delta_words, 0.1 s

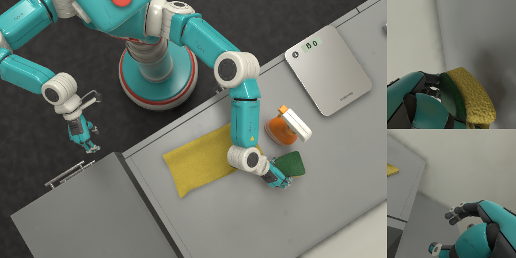R -250 912 44, 29 92 -27, 9 -30 -95, 32, tips 10 10 82, 16 52 82, 4 52 83, -7 27 43, -14 26 39. L 227 952 -38, 60 75 26, -40 0 92, 49, tips 11 3 83, 13 -55 83, 3 -56 83, -9 -55 80, -18 -52 72. Camera 1008, 0 100 8, 100 0 0

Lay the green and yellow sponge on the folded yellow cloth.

R right 0 close 1t500500500i500499500m500500500r500500500l500501500 L left 25 up 6 near 7 cw 9 close 16t499492501i500505499m500501500r501504500
